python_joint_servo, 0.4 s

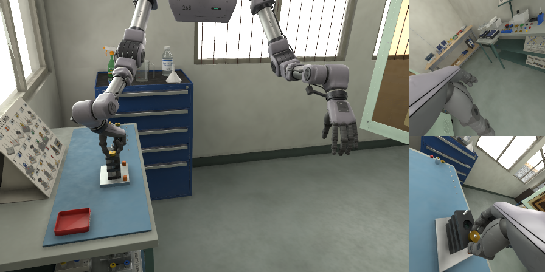R joints 37 8 34 21 -106 -157, 438 -328 138, 0 0 -100, -86 51 0, 26, tips 15 25 124, 22 66 125, 5 67 125, -11 40 66, -27 38 59. L joints 21 21 78 22 -63 -5, 593 425 269, 0 0 -100, -100 0 0, 96, tips 15 12 123, 26 -105 124, 5 -106 125, -16 -106 122, -40 -102 103. Torso joints 777. Base. Camera 1528 0 703, -91 2 -41, 0 100 3
right.servo_j([0.642, 0.141, 0.597, 0.375, -1.843, -2.739])
right.gripper.move(0.026)
right.move_thumb(0.015, 0.025, 0.124)
right.move_index(0.022, 0.066, 0.125)
right.move_middle(0.005, 0.067, 0.125)
right.move_ring(-0.011, 0.040, 0.066)
right.move_little(-0.027, 0.038, 0.059)
left.servo_j([0.370, 0.362, 1.366, 0.391, -1.105, -0.080])
left.gripper.move(0.096)
left.move_thumb(0.015, 0.012, 0.123)
left.move_index(0.026, -0.105, 0.124)
left.move_middle(0.005, -0.106, 0.125)
left.move_ring(-0.016, -0.106, 0.122)
left.move_little(-0.040, -0.102, 0.103)
torso.move(0.777)
base.move(0.000, 0.000, 0.000)

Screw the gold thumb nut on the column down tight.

right.servo_j([0.508, 0.235, 0.843, 0.696, -1.798, -2.281])
right.gripper.move(0.021)
right.move_thumb(0.015, 0.030, 0.123)
right.move_index(0.022, 0.064, 0.125)
right.move_middle(0.005, 0.063, 0.125)
right.move_little(-0.027, 0.038, 0.060)
